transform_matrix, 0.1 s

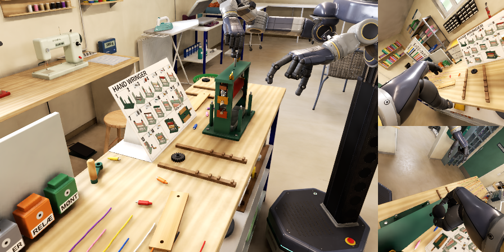R 535 -21 314, -1 -1 -100, -8 100 -1, 22, tips 14 20 124, 14 71 126, 6 45 63, -10 43 56, -22 42 50. L 490 363 316, 42 0 -91, -91 0 -42, 86, tips 15 4 124, 24 -97 125, 6 -98 126, -10 -40 66, -21 -39 59. Base. Camera 847 1120 600, -9 -88 -47, -99 11 0
right matrix: -0.996 -0.085 -0.006 0.535 -0.085 0.996 -0.009 -0.021 0.007 -0.008 -1.000 0.314; gripper: 0.022; thumb: 0.014 0.020 0.124; index: 0.014 0.071 0.126; middle: 0.006 0.045 0.063; ring: -0.010 0.043 0.056; little: -0.022 0.042 0.050
left matrix: 0.002 -0.909 0.416 0.490 -1.000 -0.003 -0.003 0.363 0.004 -0.416 -0.909 0.316; gripper: 0.086; thumb: 0.015 0.004 0.124; index: 0.024 -0.097 0.125; middle: 0.006 -0.098 0.126; ring: -0.010 -0.040 0.066; little: -0.021 -0.039 0.059
base: 0.000 0.000 0.000

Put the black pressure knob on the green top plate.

right matrix: -0.996 -0.085 -0.008 0.537 -0.085 0.996 -0.018 -0.022 0.010 -0.018 -1.000 0.309; gripper: 0.007; thumb: 0.016 0.039 0.120; index: 0.017 0.052 0.121; middle: 0.006 0.045 0.062; little: -0.021 0.042 0.050
left matrix: 0.002 -0.909 0.416 0.490 -1.000 -0.003 -0.002 0.363 0.003 -0.416 -0.909 0.316
